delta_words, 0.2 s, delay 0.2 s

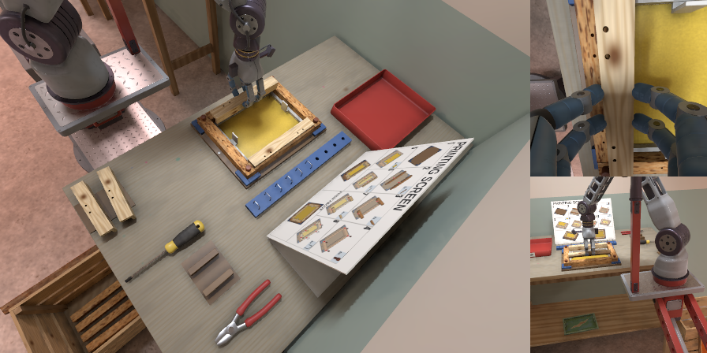R 1 607 557, 1 100 1, 64 0 -77, 26, tips 18 -21 145, 18 21 146, -18 21 146, -18 -21 145. Base. Camera 1505, 9 90 43, 100 -10 0

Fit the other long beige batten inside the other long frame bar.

R left 2 down 3 near 2 tipaway 0 close 15t500511496i500483494m500483494r500517494 B500500500
